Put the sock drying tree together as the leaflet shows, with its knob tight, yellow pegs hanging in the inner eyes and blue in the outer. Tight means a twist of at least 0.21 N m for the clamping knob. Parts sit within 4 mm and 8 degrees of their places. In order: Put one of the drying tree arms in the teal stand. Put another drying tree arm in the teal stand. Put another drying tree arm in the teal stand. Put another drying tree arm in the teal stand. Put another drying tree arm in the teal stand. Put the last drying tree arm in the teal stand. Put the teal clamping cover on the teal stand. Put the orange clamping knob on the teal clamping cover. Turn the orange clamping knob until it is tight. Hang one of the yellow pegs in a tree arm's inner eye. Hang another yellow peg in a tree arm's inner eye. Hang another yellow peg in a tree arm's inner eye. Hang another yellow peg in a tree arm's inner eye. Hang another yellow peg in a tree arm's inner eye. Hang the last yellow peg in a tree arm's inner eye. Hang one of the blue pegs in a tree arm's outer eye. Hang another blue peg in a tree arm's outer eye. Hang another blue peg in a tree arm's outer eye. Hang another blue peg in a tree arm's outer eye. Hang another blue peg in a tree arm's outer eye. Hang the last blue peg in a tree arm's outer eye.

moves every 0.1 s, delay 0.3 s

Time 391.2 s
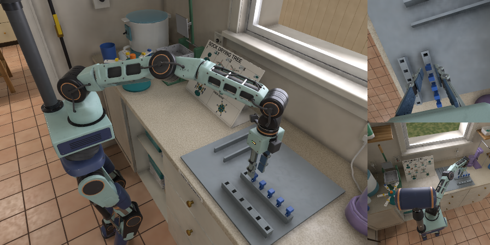C539 R562671398501600500587499550036e485593440

R500505500
R500503500
hold
hold
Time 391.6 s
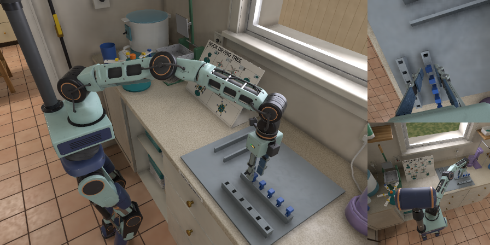C539 R562674397501600500587499550036e485594440

R500500500
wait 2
R500500500499500500464
hold
R500500501500500500500
R500500500
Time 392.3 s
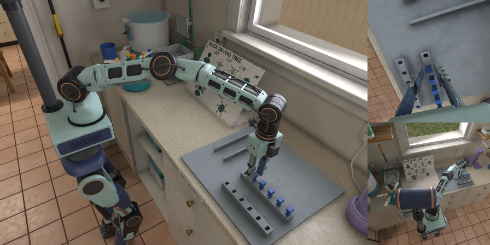C539 R562675397501600500587500550036e485594440

hold
hold
hold
hold
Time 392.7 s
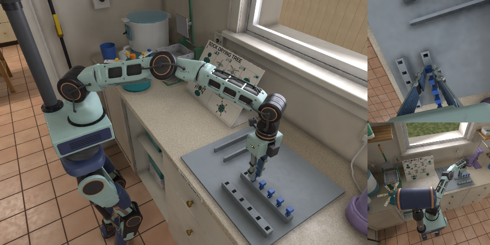C539 R562675397501600499587500550019e485594440

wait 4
R500495500
R500490500
R500485500
R500481500
R500476500
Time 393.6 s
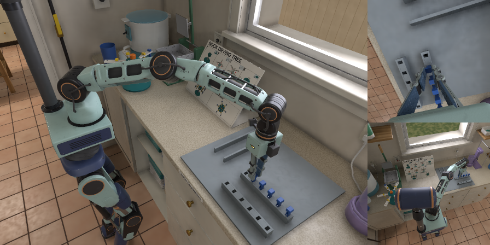C539 R562674398501600499587500550019e485594440

R499471500
R499467501
R499465502
R494463509
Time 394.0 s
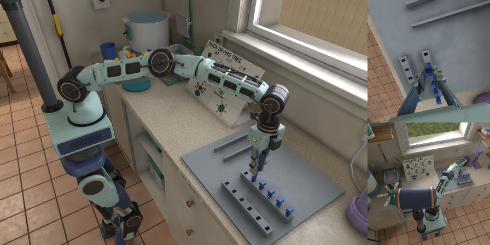C539 R562666398501600499587500550019e484591440

R488465518
R481472529e486459538
R474483536500498501500e481457546
R471490539500494501500e476459543
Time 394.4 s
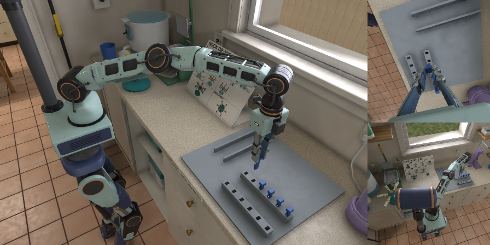C539 R561651399501600499587499550019e482585439

R471494540500489501500
R472495540500486501500
R471495540500485501500
R471495541500484501500
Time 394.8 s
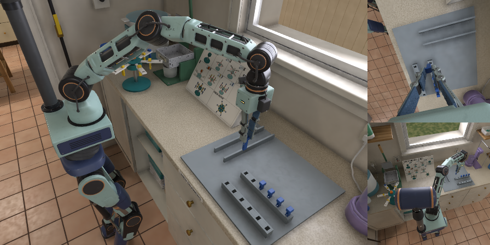C539 R551642414502600500585499553019e473566457

R472495540500483501500
R473495539500482501500
R474495537500483501500
R474495536500483501500
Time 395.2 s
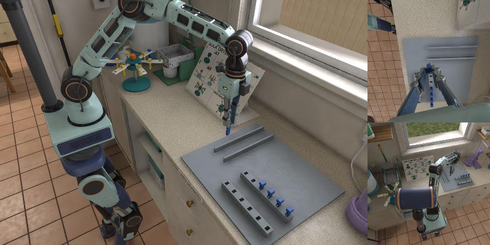C539 R538640432502600500571499571019e460552469

R474495535500483501500
R476495534500483501500
R477496534501482501500
R477496533501482501500
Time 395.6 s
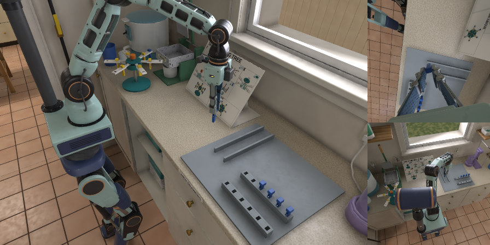C539 R527638449502600499549500587019e446542474

R477495531500483501500
R478496530500483501500
R479497531500483501500
R479497531500483500500
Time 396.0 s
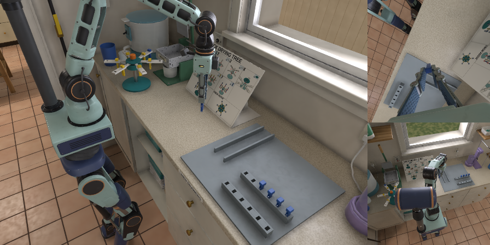C539 R516636464501600500524500597019e433536474

R479496530501483500500
R479496530501483501500
R479497530500483501500
R479496530500482501500
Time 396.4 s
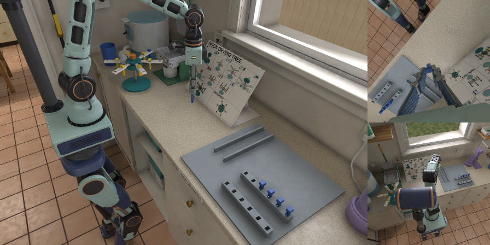C539 R507634478501600500498500600019e424533472

R479496529500482501500
R480496529500483500500
R479496530501483500500
R478496529501483500500
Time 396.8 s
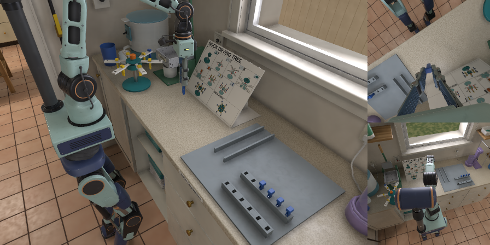C539 R498632491501600500471500596019e418531470

R479497528500483501500
R480497529500483501500
R480497530500483500500
R479496530500483500500
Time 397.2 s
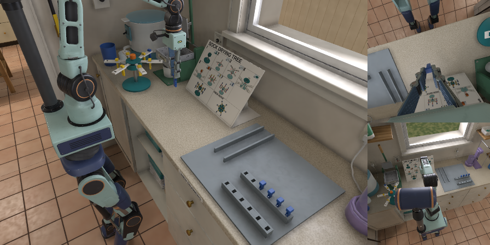C539 R489630504501600501447500585019e414530469

R479496530501482501500
R480497530501482501500
R479497530500483500500
R478497530500483500500
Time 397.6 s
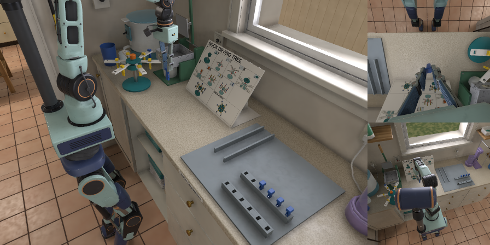C539 R480629517501600500427500568019e412530469

R478496531501483500500
R478496531501483501500
R478496531500483501500
R477497532500483500500
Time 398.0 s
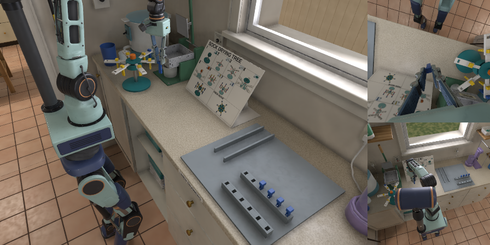C539 R471627531500600500411500546019e411530472

R476496533501483500500e497503515
R476496533501483500500
R475496534500482500500
R475496535500482500500
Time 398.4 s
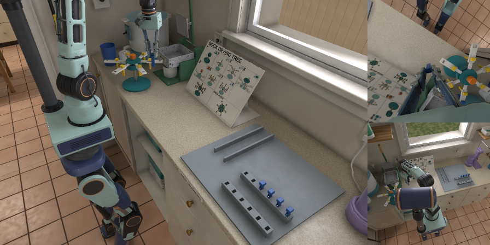C539 R461626545500600500402500521019e411531477

R474496537501483500500
R472497539501483501500
R473498539500484501500
R472498541500484500500
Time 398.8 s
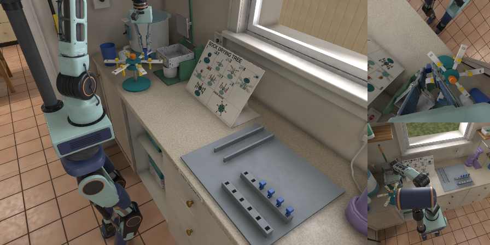C539 R450624560500600500400500494019e410533484

R471499541501484500500
R472500540501486500500
R472501540501488500500
R471502541501492500500
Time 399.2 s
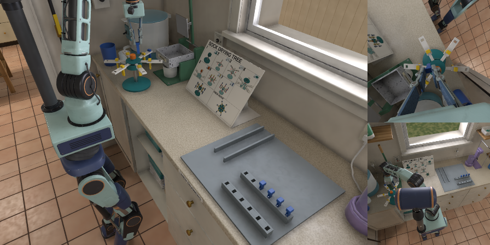C539 R438623578499600500405499469019e411538496

R472503540
R473503538
R476504536
R480507531
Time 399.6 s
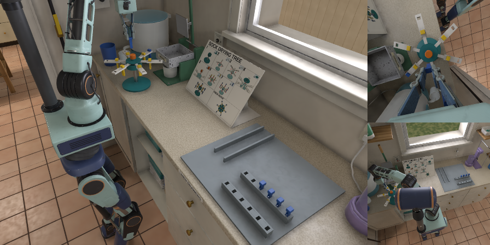C539 R426623596500600500412500453019e410545509

R483511525
R487516517
R492519511
R496516506
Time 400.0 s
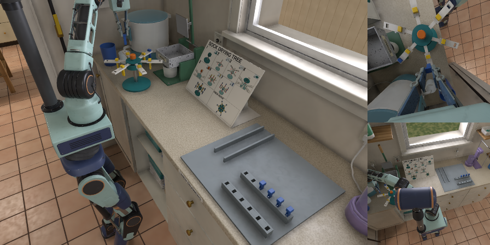C539 R415625612500600500412500453019e407557524

R498512502
R500508500
R500504499
R500502500
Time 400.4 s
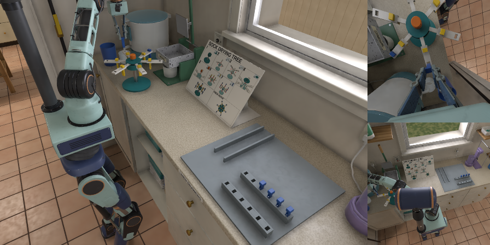C539 R411632617500600500412500453019e406563529

hold
R500501500
hold
hold
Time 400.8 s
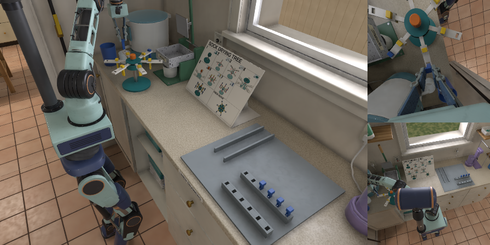C539 R411634617499600501412500453019e406563529

R500503500
R501506500
R501506500
R501504501
R500503501
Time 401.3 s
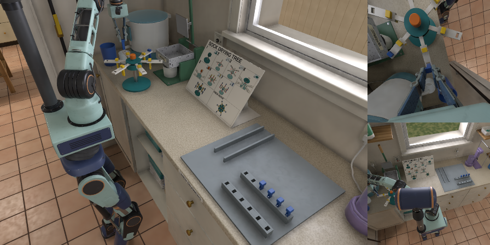C539 R411635617499600501412500453019e406563529

hold
hold
hold
R500501500
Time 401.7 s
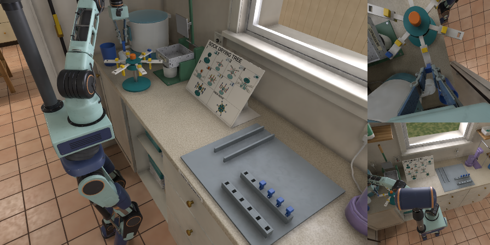C539 R411637617499600501412500453019e406564529

R500502500
R500503500
R500503500
R500504500
hold
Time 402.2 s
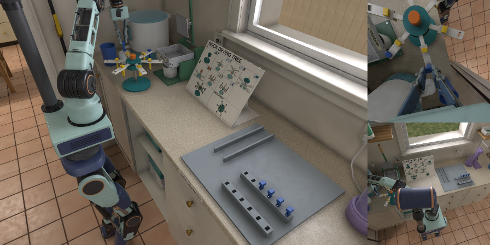C539 R411638617500600501412500453019e406564529

R500502500
hold
hold
R500502500
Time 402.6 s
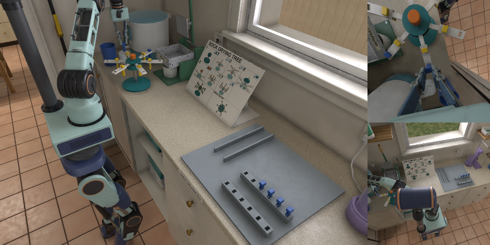C539 R411639617499600501412500453019e406564529

R500503499
R500504499
R500503500
hold
R501502500
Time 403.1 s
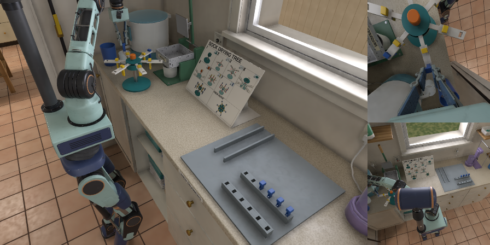C539 R411640617499600501412500453019e406564529

hold
R500500500
hold
hold
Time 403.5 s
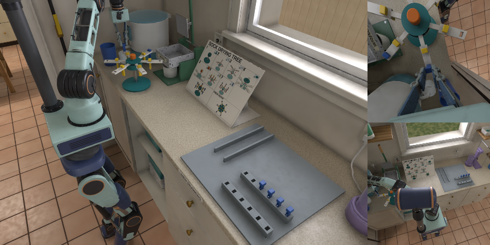C539 R411641617499600501412500453019e406564529

R500503500
R500506500
R500509500
R500509500e496503502
R500509500e496503502
R500509500e499502502
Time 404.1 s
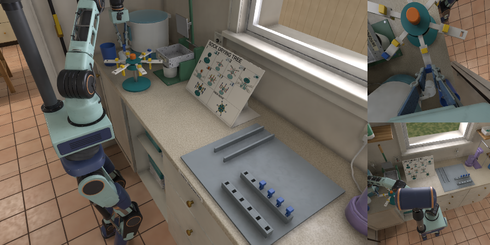C539 R411642617499600501412500453019e406564529

R500509500e500501502
R500508500e500501502
R499506500
R500504500
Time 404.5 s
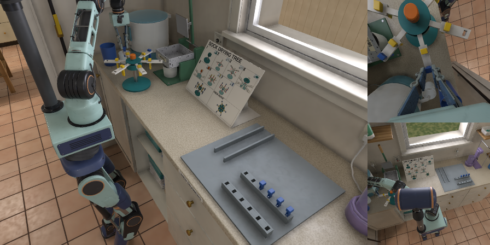C539 R411646617499600501412500453019e405565530

hold
R500501500
hold
R500500500
